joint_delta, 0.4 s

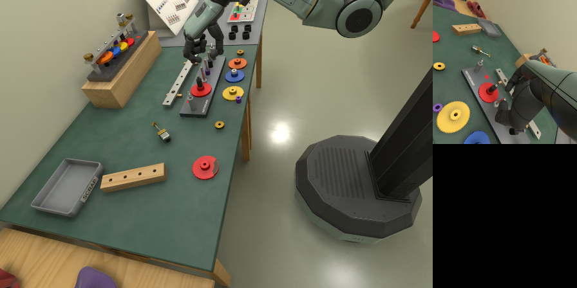R joints 4 19 101 19 -87 -27, 666 47 931, 1 1 -100, 88 47 2, 14, tips 22 33 129, 23 80 131, 8 52 89, -13 48 80. Torso joints 678. Base. Camera 448 663 1310, 24 -58 -78, -97 -20 -15

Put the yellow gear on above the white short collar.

R457423610408515642499t500500500i500500500m500500499r500500500 B500500500
